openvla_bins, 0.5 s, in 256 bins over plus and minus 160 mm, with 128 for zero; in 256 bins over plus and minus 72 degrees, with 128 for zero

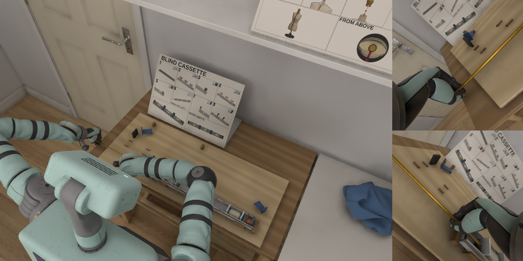R -193 163 1268, -1 63 77, 50 -67 55, 0, tips 13 36 104, 19 43 105, 4 41 105. L -436 55 1360, 0 62 78, -50 68 -54, 0, tips 12 -36 103, 18 -41 105, 4 -39 104. Base. Camera 1128, 0 -62 -78

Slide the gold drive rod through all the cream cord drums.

128 128 128 128 128 128 81 128 114 129 128 142 128 128 140 129 128 128 128 128 128 128 0 128 128 128 128 128 128 128 128 128 128 128 128
